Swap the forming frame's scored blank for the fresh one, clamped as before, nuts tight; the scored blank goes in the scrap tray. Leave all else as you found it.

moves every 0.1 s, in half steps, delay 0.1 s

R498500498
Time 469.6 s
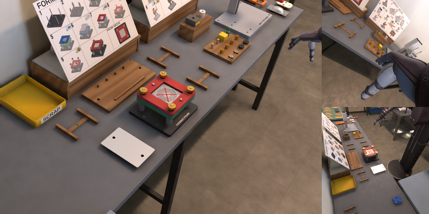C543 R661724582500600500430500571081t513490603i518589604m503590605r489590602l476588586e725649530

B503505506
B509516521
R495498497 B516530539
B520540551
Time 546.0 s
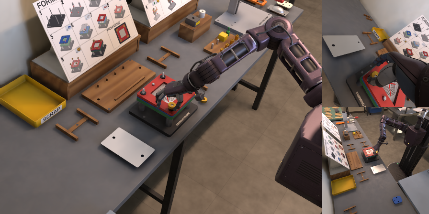C543 R532740506500600500402500522046t515522605i522580605m507580605r492536547l482535543e611673532

R475498526e491500495
R463500511
R460500491
R468498474
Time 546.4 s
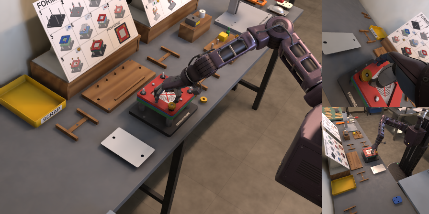C543 R528740512500600500403500522048t510520605i522580605m507580605r492536547l482535543e609673531

R487498461
R506500459
R528500466
R540502482
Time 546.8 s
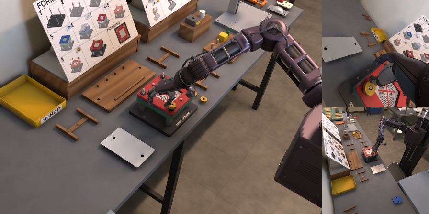C543 R524740506500600500402500522039t513528603i522580605m507580605r492536547l482535543e605673528

R541498504
R535496517e532488516
R520496515e521490509
hold
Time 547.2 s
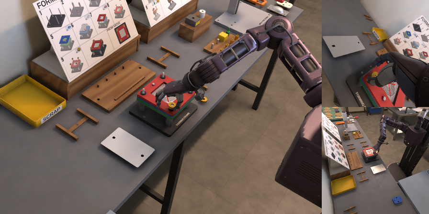C543 R532739506500600500403500522046t515521605i522580605m507580605r492536547l482535543e611671531

hold
hold
R500498498
hold
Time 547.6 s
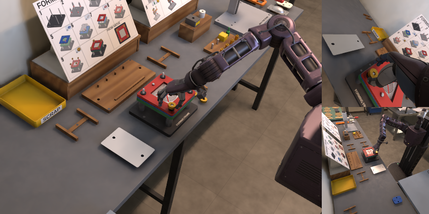C543 R532740506500600500402500522046t514522605i522580605m507580605r492536547l482535543e611671531

hold
Rt499498500i498492500m498492500r500498509l500498507
Ri498489500m498488500
Ri498489500m499488500
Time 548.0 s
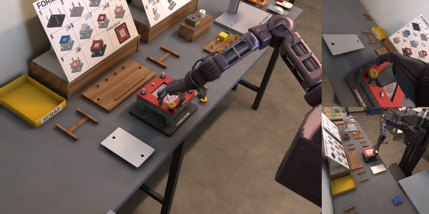C543 R532739507500600500402500522043t513521605i521575606m506576605r492534551l482533546e611671531

Rt500498500i499489500m500488500
Rt500498500i500488500m500488500
Ri500488500m500488500
Rt500502500i500498500m500499500
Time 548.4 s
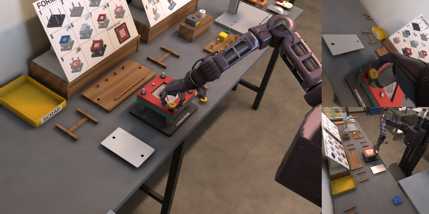C543 R532739507500600500402500522029t513519605i520561606m506560605r492534556l482533550e611671531

Rt500509498i500498499m500499499r500500499
Rt501516496i499496498m499496498r500500497l500500498
Rt501519494i499492497m499492497
R500492500i499493498l501500498
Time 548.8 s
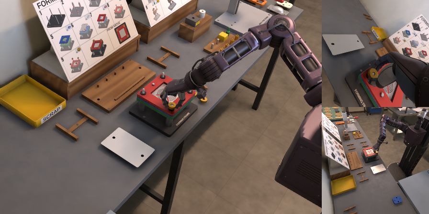C543 R532740507500600500402500522022t513523604i520557605m505558605r492534554l482533549e611671531

R500470502r500500498l501501498
R500454518r500500498
R504464558r500500498l500500498
R507484594t501515496r500500498l500500498
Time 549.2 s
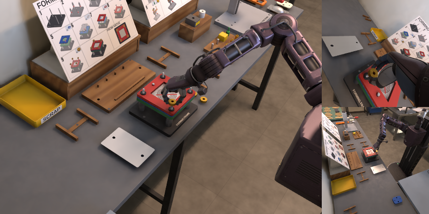C543 R532734509500600500402500522020t513524603i520557605m505557604r492534551l482534546e615669532

R510496614
R510500614r500500498l500500498e535520521
R507498612e528518516
R507498612
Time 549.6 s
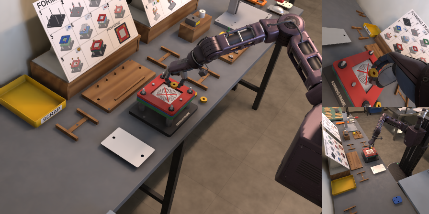C543 R534733532500600500402500522020t513524604i520557605m505557604r492534549l482534544e622673537

R509498612r500501499l500501499
R509504612
R509516610
R507538596
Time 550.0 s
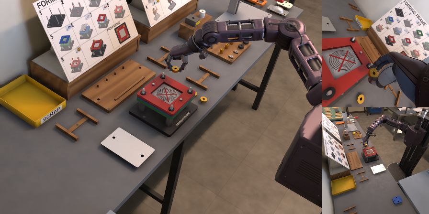C543 R536734555500600500402500522020t513524604i520557605m505557604r492534548l482535543e623681539

R505568566r500501499
R503594536e480558501
R502608514e482558498
R500606502e485554494
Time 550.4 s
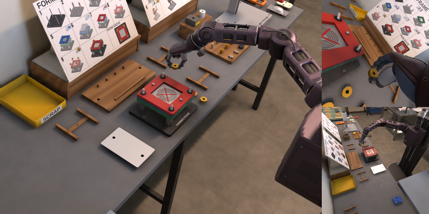C543 R537749568500600500402500522020t513524604i520557605m505557604r492535547l482535543e620692539

R499586496
R499558496
R502530498
hold
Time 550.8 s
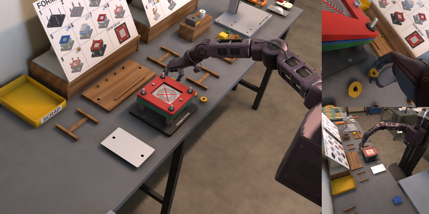C543 R537765568500600500402500522020t513524604i520557605m505557604r492535547l482535543e617700538

hold
hold
hold
Rt500510497i499495499m501496499r500501500
Rt500502500i500499500m500499500r500501500
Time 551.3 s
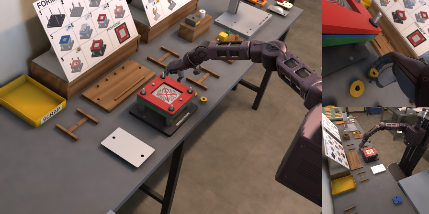C543 R537765568500600500402500522021t513524604i520557605m505557604r492535547l482535543e617700538

Rt500498500i500501500m500501500r500499500
Rt500497500i500504500m499503500r500499500
Rt500492500i500507500m500506500r500499501l500500501
Rt500492500i500507500m500507500r500498502l500500502
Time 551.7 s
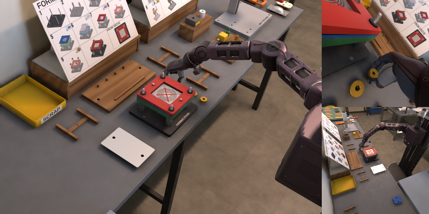C543 R537765568500600500402500522029t512520604i520562605m504561605r492535548l482535543e617700538

Ri500503500m501504500r500499505l500499502
Rl501498505
R500488498r500500503l500499503
R500460498r500500502l500500503
